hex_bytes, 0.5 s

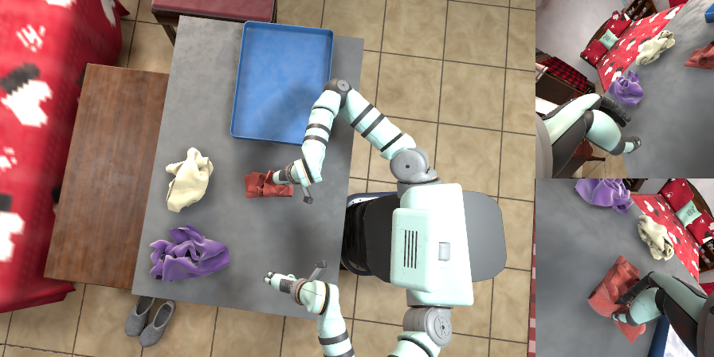R 59 1173 129, 26 97 -3, -96 26 9, 2, tips 11 28 105, 18 41 105, 7 44 106. L 34 1072 -159, 0 100 1, 99 0 -12, 28, tips 13 -19 104, 18 -59 105, 4 -59 105. Base. Camera 2034, 0 99 12, 100 0 0

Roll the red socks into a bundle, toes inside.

82C8E16DCA047DA7A3FFF800800800800800800800800800800800800800800800A7D800800800800800800800800800800800800
